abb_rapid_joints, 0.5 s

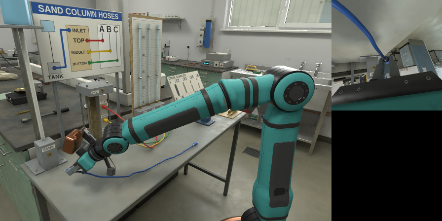R joints -39 1 114 -17 16 21, 652 454 899, 64 41 -65, -54 84 0, 14. Base. Camera 26 725 1371, 57 -74 -36, -78 -62 4
MoveAbsJ [-38.9,1.0,113.7,-17.2,16.2,20.5], vmax, fine, tool0;
g_MoveTo 14.4;
Set_base [0.0,0.0,0.0];

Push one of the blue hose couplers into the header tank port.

MoveAbsJ [-40.4,5.7,108.4,-46.2,24.6,58.6], vmax, fine, tool0;
g_MoveTo 0.4;
Set_base [-0.1,0.0,0.0];
